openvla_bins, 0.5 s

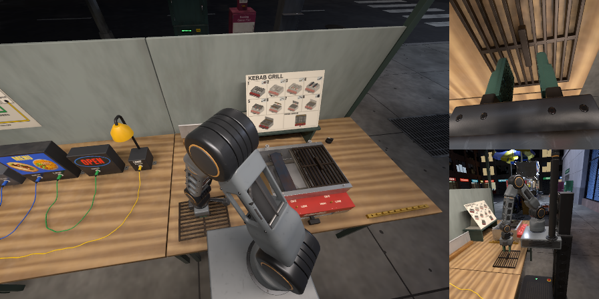R -92 261 720, 0 64 77, 17 76 -63, 34. Base. Head -8 50. Camera 802, 0 -64 -77

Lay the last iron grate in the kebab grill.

128 133 133 128 128 128 92 128 128 128 128 128
